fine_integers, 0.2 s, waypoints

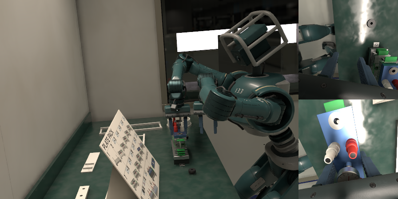R 384 4 897, 0 0 -100, 100 1 0, 52. L 267 124 933, 0 0 -100, 97 -24 0, 44. Base. Camera 461 1409 1365, 3 -98 -21, -100 -1 -8
38446,361,89705,-22054,-22344,-48,5184,26730,12414,93315,-24699,-19405,7,4403,0,0,0

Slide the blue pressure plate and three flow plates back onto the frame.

38353,338,89522,-22034,-22372,-23,4186,26691,12418,93333,-24701,-19408,1,4403,-19,-9,1
